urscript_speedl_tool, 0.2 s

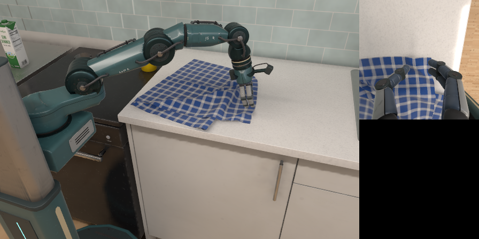R 209 568 889, 26 96 -7, -28 0 -96, 34, tips 0 -25 122, 10 23 123, -10 24 123. Camera 699, -2 58 81, 100 4 0

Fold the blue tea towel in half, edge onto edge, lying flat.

speedl(in_tool([-0.027, 0.040, 0.077, -0.12, -0.17, 0.07]), a=5)
rq_move(173)
set_thumb([0.000, 0.000, 0.000])
set_index([0.000, 0.000, 0.000])
set_middle([0.000, 0.000, 0.000])
